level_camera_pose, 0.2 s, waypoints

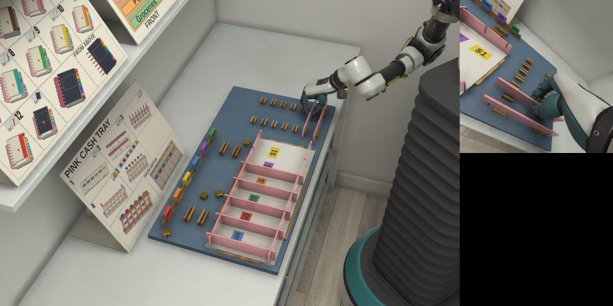R 243 1189 1409, -9 99 4, -94 -10 34, 0, tips 15 38 124, 23 53 125, 7 53 125, -10 41 58, -21 40 52. Base. Camera 1261, -2 70 71, 100 2 0
R561797602491599504406490534000t500500500i500500500m500500500r500500500l500500500 B500500500

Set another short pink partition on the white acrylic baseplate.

R559787601490599503405489528000t502514495i498492497m498493497r500501498l500501499
